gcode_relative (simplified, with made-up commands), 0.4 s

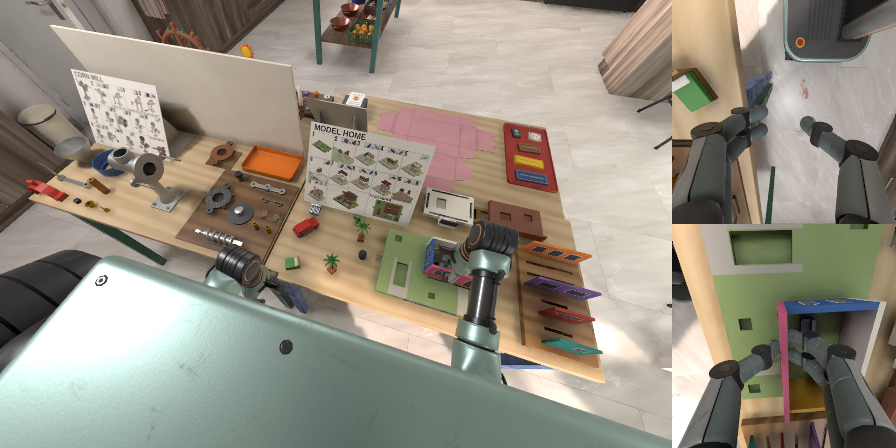R 448 -220 86, 6 3 -100, 100 1 6, 2, tips 0 -10 145, 12 9 146, -12 9 147. L 234 276 48, 0 0 -100, -100 5 0, 35, tips 0 27 145, 12 -25 146, -12 -26 146. Base. Camera 116 21 769, 49 15 -86, 30 -96 0

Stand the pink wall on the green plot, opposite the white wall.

T1 G91 G1 X0.7 Y-3.3 Z-6.1 A0.0 B0.0 C0.0 S0.0
